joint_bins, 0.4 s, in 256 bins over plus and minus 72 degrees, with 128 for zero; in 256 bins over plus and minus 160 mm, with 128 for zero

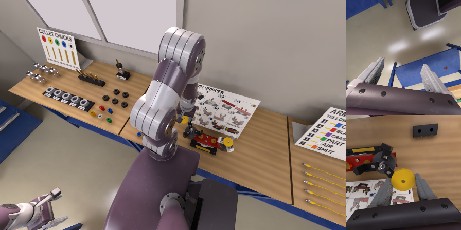R joints 100 -1 43 124 5 13 -19, 25 -414 206, 2 -1 -100, 100 9 2, 54. L joints 1 15 42 98 0 24 56, 397 195 182, 0 0 -100, -84 54 0, 89. Torso joints 858. Base. Head -69 61. Camera -36 -62 866, 17 -46 -87, -93 -36 0

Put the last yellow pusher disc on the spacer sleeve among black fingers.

153 131 133 127 129 122 109 121 128 128 128 128 128 128 128 242 128 128 128 128 128 128
